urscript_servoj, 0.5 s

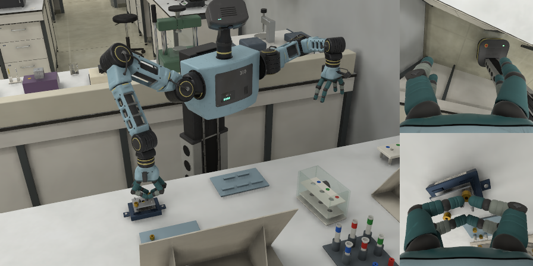R joints 22 133 -68 131 -85 33 137, 235 -500 52, 11 -9 -99, 62 78 0, 5, tips 19 -10 108, 19 11 108, -19 6 107, -19 -5 108. L joints 97 110 -77 134 -78 106 -64, 279 403 211, 0 0 -100, 0 -100 0, 112, tips 19 66 131, 19 -66 131, -19 -66 131, -19 66 131. Torso joints 757. Base. Camera 1361 -1053 988, -72 50 -48, 59 81 -4
servoj([0.3871, 2.3228, -1.1918, 2.2915, -1.4887, 0.5678, 2.3886]) # right
rq_move(244) # right
set_thumb([0.019, -0.010, 0.108]) # right
set_index([0.019, 0.011, 0.108]) # right
set_middle([-0.019, 0.006, 0.107]) # right
set_ring([-0.019, -0.005, 0.108]) # right
servoj([1.6934, 1.9132, -1.3431, 2.3384, -1.3584, 1.8463, -1.1212]) # left
rq_move(0) # left
set_thumb([0.019, 0.066, 0.131]) # left
set_index([0.019, -0.066, 0.131]) # left
set_middle([-0.019, -0.066, 0.131]) # left
set_ring([-0.019, 0.066, 0.131]) # left
set_torso([0.757])
set_base([0.000, 0.000, 0.0000])

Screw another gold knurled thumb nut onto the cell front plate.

servoj([0.3372, 2.3282, -1.1597, 2.2929, -1.5217, 0.5809, 2.7627]) # right
rq_move(221) # right
set_thumb([0.019, -0.015, 0.108]) # right
set_index([0.019, 0.016, 0.108]) # right
set_middle([-0.019, 0.011, 0.107]) # right
set_ring([-0.019, -0.010, 0.107]) # right
servoj([1.6936, 1.9130, -1.3431, 2.3373, -1.3579, 1.8465, -1.1218]) # left
